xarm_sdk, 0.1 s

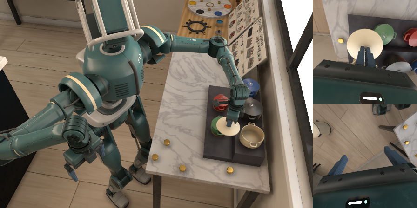R 275 -381 379, 0 0 -100, 0 100 0, 110. L 519 224 199, 0 0 -100, -34 94 0, 5. Base. Camera 737 -598 1216, -41 52 -75, 78 63 1
right.set_servo_cartesian([275.2, -381.1, 379.5, 180.0, 0.0, 180.0])
right.set_gripper_position(850)
left.set_servo_cartesian([519.0, 224.4, 198.8, 179.9, 0.0, -160.1])
left.set_gripper_position(38)
base.move(0.0, 0.0, 0.0)

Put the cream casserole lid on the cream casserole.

right.set_servo_cartesian([274.9, -381.3, 379.7, 180.0, 0.0, 180.0])
left.set_servo_cartesian([544.9, 237.0, 202.9, 179.9, -0.1, -157.9])
left.set_gripper_position(0)
base.move(0.0, -0.2, 0.0)
